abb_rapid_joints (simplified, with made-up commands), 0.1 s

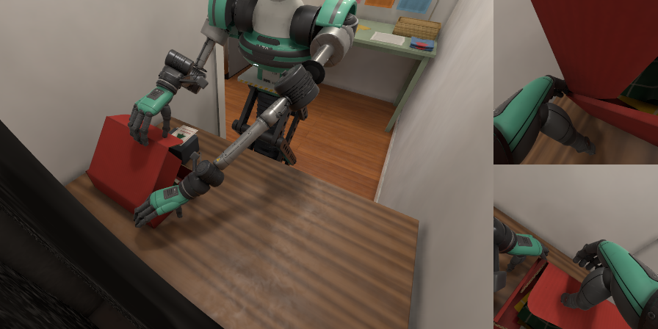R joints 35 14 -29 108 2 -82 31, 572 -88 246, 29 1 -96, 96 2 29, 60, tips 15 9 125, 21 84 125, 4 84 125, -12 85 121, -28 87 109. L joints 82 2 -135 34 24 12 93, 685 -6 59, 24 -20 -95, -73 61 -31, 96, tips 15 12 123, 21 -106 124, 4 -106 126, -13 -107 122, -28 -104 102. Torso joints 330. Base. Camera 912 417 694, -62 -36 -70, -53 85 4
T_ROB_R: MoveAbsJ [34.9,13.9,-29.4,108.4,1.6,-82.5,31.4], v10, fine, tool0;
T_ROB_R: g_MoveTo 60.0;
T_ROB_R: Set_thumb [15.1,9.3,124.7];
T_ROB_R: Set_index [20.7,84.1,125.1];
T_ROB_R: Set_middle [4.2,84.5,125.2];
T_ROB_R: Set_ring [-12.3,84.9,121.4];
T_ROB_R: Set_little [-27.5,87.1,108.9];
T_ROB_L: MoveAbsJ [82.0,2.1,-135.4,34.2,24.0,11.9,92.8], v10, fine, tool0;
T_ROB_L: g_MoveTo 96.0;
T_ROB_L: Set_thumb [14.9,12.4,122.8];
T_ROB_L: Set_index [21.1,-106.4,124.0];
T_ROB_L: Set_middle [4.0,-106.2,125.5];
T_ROB_L: Set_ring [-12.6,-107.0,121.5];
T_ROB_L: Set_little [-27.8,-104.1,101.8];
Set_torso [330.0];
Set_base [0.0,0.0,0.0];

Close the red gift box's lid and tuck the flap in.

T_ROB_R: MoveAbsJ [32.6,14.8,-29.8,109.7,0.3,-80.5,32.3], v100, fine, tool0;
T_ROB_R: g_MoveTo 59.8;
T_ROB_R: Set_thumb [14.9,9.0,124.7];
T_ROB_R: Set_index [20.7,84.4,125.1];
T_ROB_R: Set_middle [4.1,84.9,125.3];
T_ROB_R: Set_ring [-12.3,84.7,121.4];
T_ROB_R: Set_little [-27.5,87.2,108.9];
T_ROB_L: MoveAbsJ [81.9,1.9,-135.5,34.0,24.0,12.1,92.8], v20, fine, tool0;
T_ROB_L: Set_thumb [15.2,11.9,123.3];
T_ROB_L: Set_index [21.7,-104.8,124.8];
T_ROB_L: Set_middle [4.0,-106.3,125.5];
T_ROB_L: Set_little [-27.7,-103.7,102.1];
Set_base [0.0,-0.1,0.0];
